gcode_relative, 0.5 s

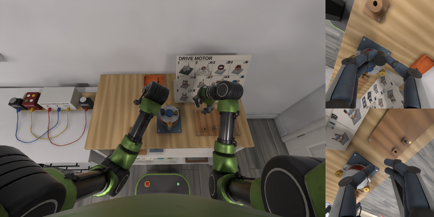R 480 -200 1042, 0 0 -100, -68 -73 0, 20, tips 0 -19 145, 12 18 146, -12 18 147. L 485 53 1040, 0 0 -100, 89 45 0, 18, tips 0 21 145, 12 -14 147, -12 -14 147. Base. Head 0 62. Camera 97 -1 1755, 47 0 -88, 0 -100 0

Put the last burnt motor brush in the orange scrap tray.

T1 G91 G1 X2.0 Y75.9 Z-5.9 A-0.1 B0.0 C14.6 S20.0
T2 G91 G1 X-2.1 Y77.7 Z-7.7 A-0.4 B-0.4 C-10.1 S3.0
